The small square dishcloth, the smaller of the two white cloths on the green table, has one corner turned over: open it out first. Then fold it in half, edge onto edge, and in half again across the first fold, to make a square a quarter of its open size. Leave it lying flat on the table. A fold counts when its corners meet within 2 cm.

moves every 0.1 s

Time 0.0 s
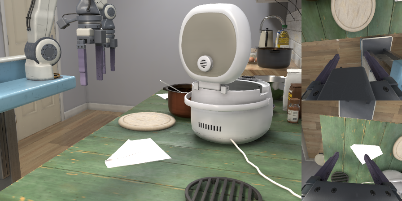C513 R458537477500600500534500594080e392442472 L454548605500600500467500406080e411440567

R500500500500500500460 L500500500500500500460
R503501500500496500460 L503500493500501500460
R508504499500490500460 L507500481500501500460
R513509498500482500460 L513500466500502500483
R515516498500474500500 L518501454500503500500
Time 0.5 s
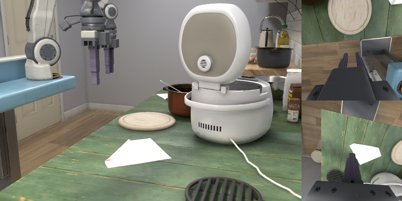C513 R461539477500600500520500598000e395443472 L457548598500600500465500406024e410440565

R514523498500469500500 L521502444500504500500
R512528499500465500500 L524503438500505500500
R510530499500463500500 L525504434499505500500
R509532499500462500500 L525506433499505500500
R508533499500462500500 L525508432499504499500
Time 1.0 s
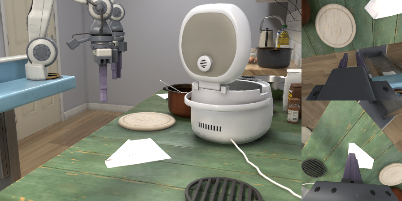C513 R467552476500600500466500594000e405447472 L467550570499600501458500409024e411440560

R506533499500462500500 L526510432499505499500
R505533499500462499500 L526513432499505499500
R505533499500462499500 L526515433499505500500
R504533500500462500500 L525519434499504500500
R503533500500462500500 L525523435499504500500
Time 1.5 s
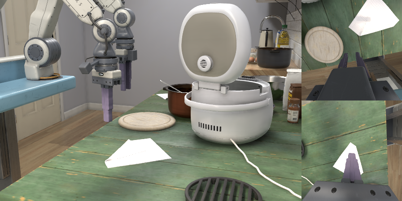C513 R469567476500600500420500560000e414452473 L478557541500600501452501412024e424442553

R503533500500462500500 L524528437499505500500
R503533499500462500500 L523533439499505500500
R503533499500462500500 L522540443499505500500
R502533500500462500500 L521546448499505499500
R502532500500464500500 L518550455499505499500
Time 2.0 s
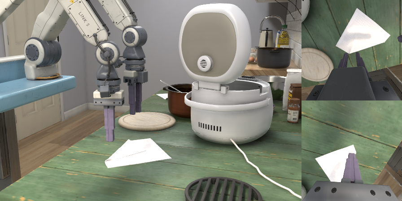C513 R470582475500600500400500506000e424459473 L488573515500600501446500416024e442453538

R501530500500466500500 L515552463499504499500
R501526500500471500500 L511548472499504500500
R501521500500476500500 L507541481
R501513500500484500500 L504527489499502499500
L502514495
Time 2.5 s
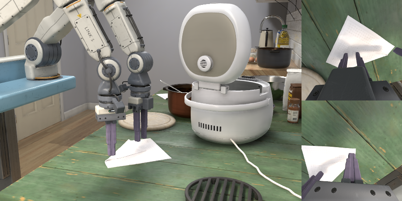C513 R471591475500600500405499468000e430466474 L491591505500600500442500419024e454467526

R500502500
L500501500500500500500
L500500500
hold
hold
R500506500 L501506500
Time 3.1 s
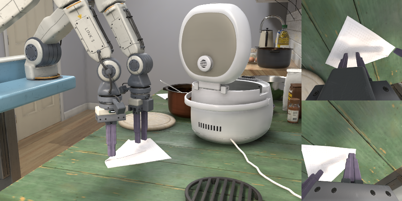C513 R470592475500600500405500468000e431466474 L491592505500600500442500419024e454468526

R501517500 L501517500
R501523500 L502523500
R501522500 L501522500
R500515500 L500514500
R500508500 L500507500
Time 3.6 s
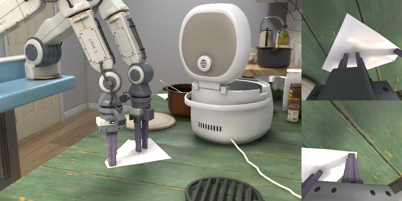C513 R471600475500600499405499468000e435472474 L492599505500600500442500419024e458473524

hold
hold
L502501503500501500497
R500503500 L504501506
L506502509500500500497
L506502509500500500497
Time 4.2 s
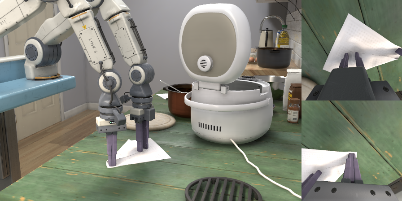C513 R471600475500600499405500468000e435472474 L493600506500600500441500419020e459473525

L505501508500500500497
L504501506500500500497
L503501504501500500497
L502501503501500500497
L501501502501500500497
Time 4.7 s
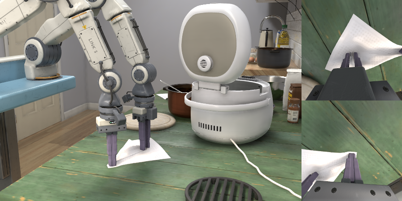C513 R471600475500600499405500468000e435472474 L495600508500600500441500419013e460474526

L501502501500500500497
L500502501500500500497
hold
L500501501500500500497
hold
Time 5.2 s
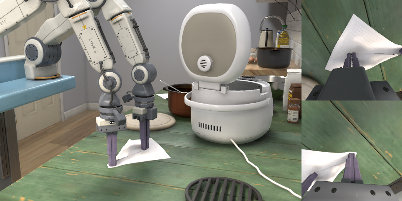C513 R471600476500600500405500468000e435472474 L494600508500600499441499419003e460474526

R499503500500499500500 L501501501501500500497
hold
hold
hold
L495491502
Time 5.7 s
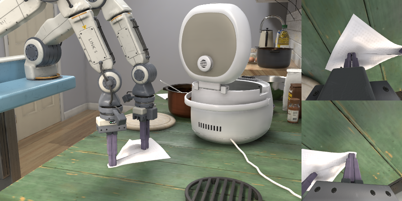C513 R471600476500600500406500467000e435472474 L494600508500600500441500419002e460474526

L488481503500500500505
L479472505
L471470506
L462473507
L456480508
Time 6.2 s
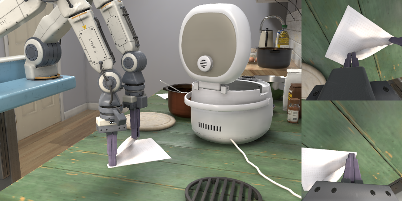C513 R471600476500600499406500467000e435472474 L485589511500600500441500419002e451463529

L453492508
L453504508
R499499500 L457515507
R499495500 L464521507
R500491500 L473522505
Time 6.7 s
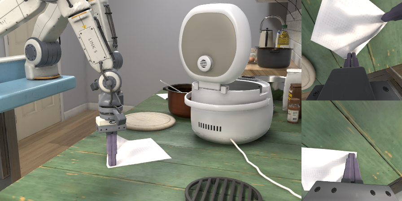C513 R471599476500600499406500467000e435471474 L466591514500600500441500419002e444458528

R500488500 L481519503
R500491500 L490512502
R500495500
R500498500
hold
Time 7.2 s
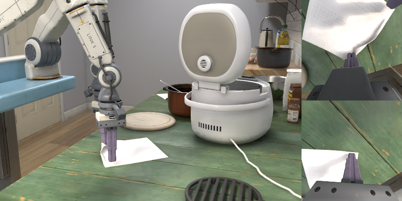C513 R471596476500600500406500467000e433469474 L461596515500600500441500419002e446461525

hold
R500498500500500500520 L500498500500500500518
R501495500 L500495500
R506489503 L503489503500504500500
R514484507 L509483507500509500500
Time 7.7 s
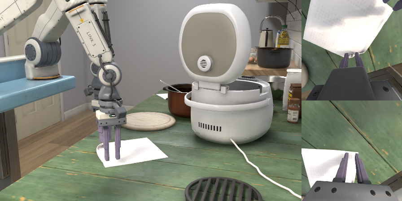C513 R471594476500600500406500467020e432468474 L461594515500600500440500420020e445460526

R529482514 L522480514500515500500
R542483520 L536481520500520500500
R553487525500499500500 L548487525500523500500
R559493528 L555493527500525499500
R559500528 L554500527500524499500
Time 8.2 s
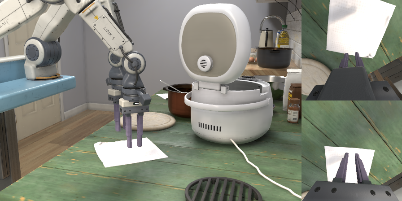C513 R490588484500600499406500466020e436474478 L477587524500600499420499441020e448457536

R554506526 L550507525501523499500
R543511521501499499500 L540512520501519500500
R532513515 L529514515501515500500
R519510508 L516511508500509500500
hold
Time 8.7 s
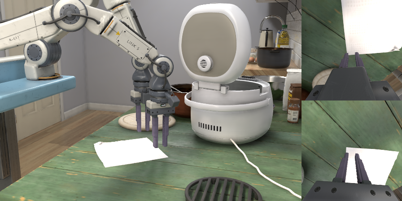C513 R508592492500600500406500465020e445491482 L493592532499600500407499464020e458465541

hold
L500500500
hold
R500501500 L500501500
R500510500 L500510500
R500519500 L500519500
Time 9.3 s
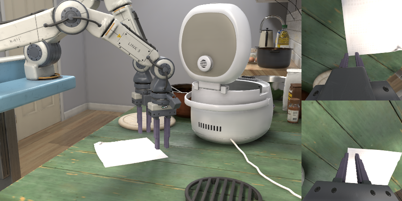C513 R508594493500600500406500465020e445492482 L494594532500600500406500465020e459466541

R500522500 L500522500
R500519500 L500518500
R500511500 L500511500
hold
hold
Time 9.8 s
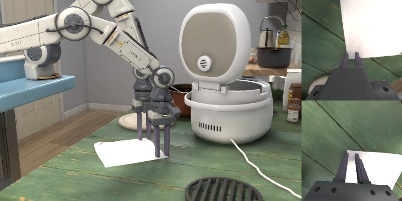C513 R508600493500600500406500465020e447497483 L494600532500600500406500465020e462470540

hold
R500502500500500500496 L500502500500500500496
hold
R499502500500500501496 L500501499500500500496
hold
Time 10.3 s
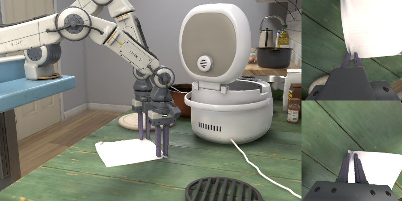C513 R509600493500600500406500465012e447497483 L494600532500600500406500465013e462470540

R499502499500500500497 L499502499500500500497
hold
R499502499499500500497 L499501500500500500497
hold
R499502500 L499502500500500500497
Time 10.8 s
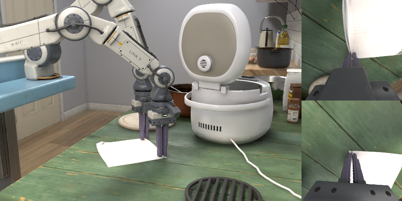C513 R508600493501600500406500465005e447497483 L494600532500600500406500465002e462470540

hold
R499502500500500501497
hold
hold
L499502500500500500506
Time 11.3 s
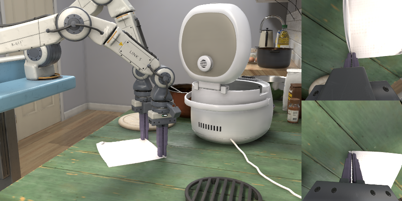C513 R508600493500600500406500465002e447497483 L494600532500600500406500465002e462470540

hold
R499502499500500500506
hold
hold
hold
R495492498 L495491498
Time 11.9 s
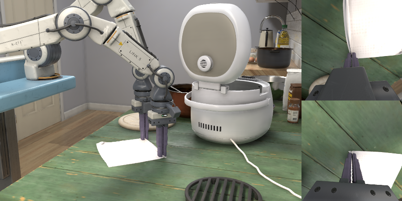C513 R508600493500600500406500465003e447497483 L494600532501600500406501465002e462470540

R489481496 L489481496
R481471492 L481470492
R475466490 L474466490
R468468487 L468467487
R463472485 L462472485
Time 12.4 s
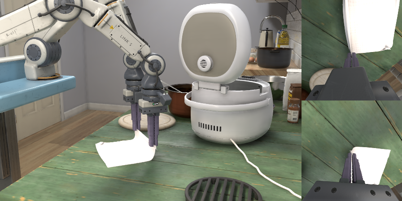C513 R502590490500600500406500465003e441482481 L487590529501600500406501465002e452460539

R460483483 L459483483500500501500
R458494482 L457494483
R458507483 L457507483
R460516484 L459517483
R465525486 L464525485
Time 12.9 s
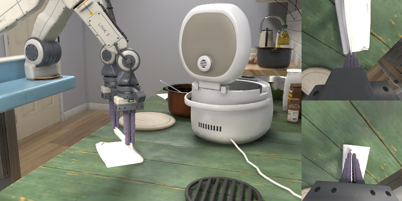C513 R482587482500600500406500466003e432469477 L467586521500600500406500465002e443455534

R470528488 L470529487
R478528491 L477528491
R484523494 L484523494
R492514496 L491514497
hold
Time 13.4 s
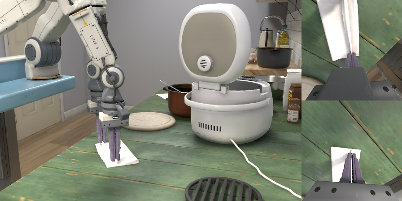C513 R472597478500600500406500466003e434471476 L457597517500600500406500465002e446461525

L499502499
R500500500
hold
hold
R499500500500500500520 L499500500500500500520
R496500499 L496500499
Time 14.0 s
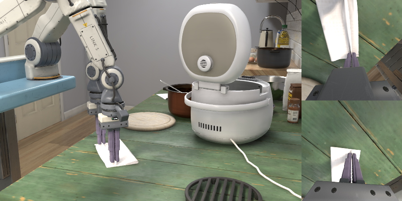C513 R472598478500600500406500466011e434471475 L457598517500600500406500465013e446462524

R490500496 L490500496
R484500494 L484500494
R483502493 L483501493
R485503494 L485503495
R490504496 L490505496
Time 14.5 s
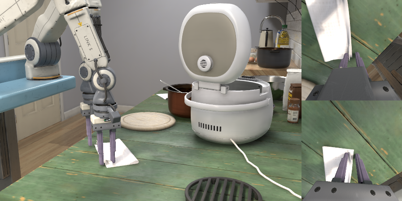C513 R467598476500600500406500466023e433469474 L452598515500600500406500465022e444462521

R494503498 L494504497
R496497499 L496497498
R497489498 L498489498500498500500
R497481496 L502482494500491500500
R497477493 L508480489500481500500
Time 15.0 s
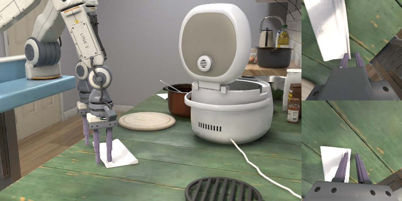C513 R464596475500600500406500465023e431467473 L449596514500600500407500462022e441460521

R497474487 L516481481500471500500
R497472481 L522484475500465500500
R496472476 L526488469500461500500
R495473472 L527490466500459500500
R494475469 L528493465500457500500
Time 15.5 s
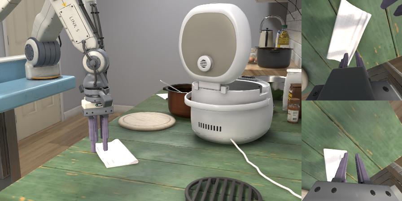C513 R463585468500600500406500466023e422458468 L457590504500600500434500425022e438458521

R494476467 L529495465500457500500
R494478466 L530498465500457500500
R494481465 L529500466499458500500
R494485466 L527503468499460500500
R494488468 L524506471499463500500
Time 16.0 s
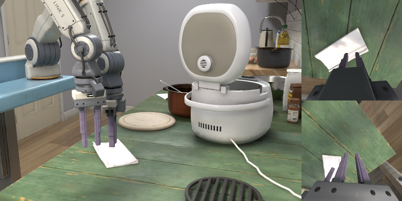C513 R460575452500600500406500466023e415453461 L471589487500600500499500400022e442464516

R495492473 L519509476500469500500
R496496478 L514510483500476500500
R498498487 L508508490500486499500
L504504496
R500500499
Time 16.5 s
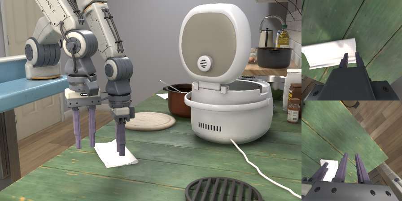C513 R458572443500600500406500465023e413452457 L477592480500600500531500405022e445470511

hold
hold
L500510500500498500500
L500519500500497500500
L500524501500497500500
L500520501
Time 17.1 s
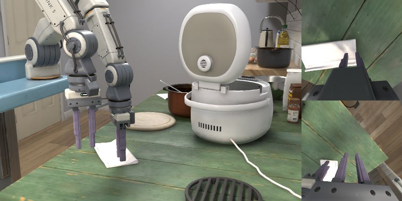C513 R458573443500600500406500466023e413453457 L477596480500600500533500406022e447473509

L500512501
L500505500
hold
hold
L500503500500500501496
hold
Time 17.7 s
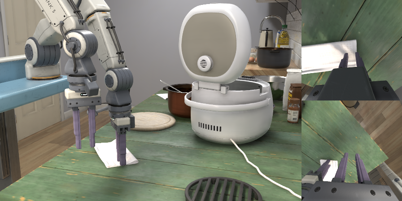C513 R458573443500600500406500466023e413453457 L477600480501600500534500406022e448475509

L500503501500500500496
L499503502500500500496
L499503502500500500496
L499503502501500501496
hold
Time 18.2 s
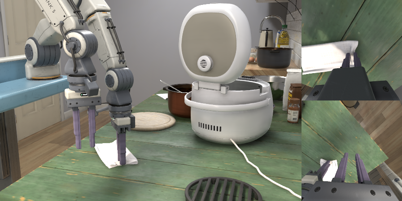C513 R458573443500600500406500466023e413453457 L477600480500600499534499406010e448475509

L499503501501500500497
hold
L498503501500500500497
hold
hold
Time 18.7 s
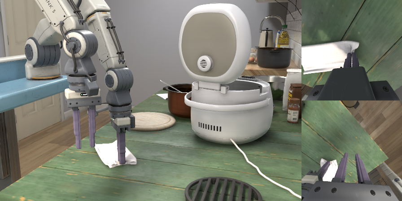C513 R458573443500600500406500466023e413453457 L477600480501600499534499406003e448475509

hold
hold
L498493505501500501506
L496484507
L497483506
L498489503500500500500
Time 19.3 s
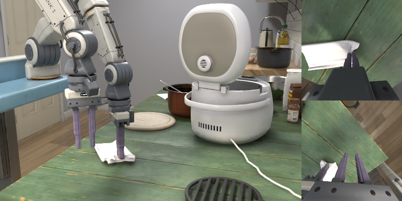C513 R458573443500600500406500466023e413453457 L476595482500600500534500406003e447472511

hold
hold
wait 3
L496488511
L491476522
L487469533
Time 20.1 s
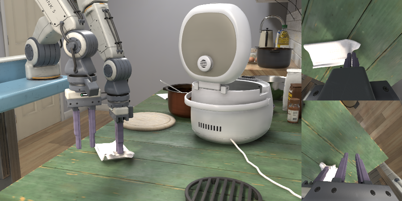C513 R458573443500600500406500466023e413453457 L475591485500600500534500406003e445467514

L485473537
L484483540
L483493541
L484505541
L484515539
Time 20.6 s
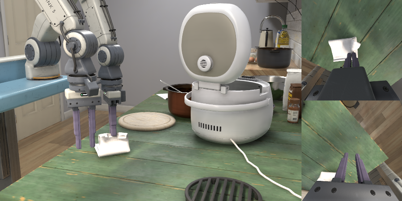C513 R458573443500600500406500466023e413453457 L468585502500600500534500406003e440457525

L486523534
L488527529
L492526522
L494522515
L497514508
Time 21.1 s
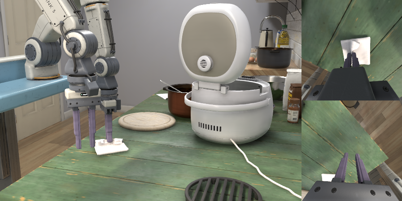C513 R458573443500600500406500466023e413452457 L464595514500600500534500406003e447461526

hold
hold
hold
L499500501500500500521
L498500504
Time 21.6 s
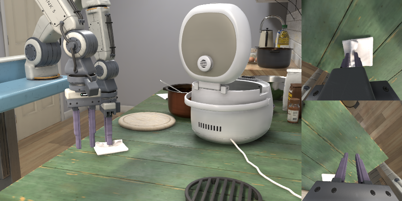C513 R458573443500600500406500466023e413453457 L463597515500600500534500406024e448462525

L495500512
L493500518
L492501519
L494504516
L496506511
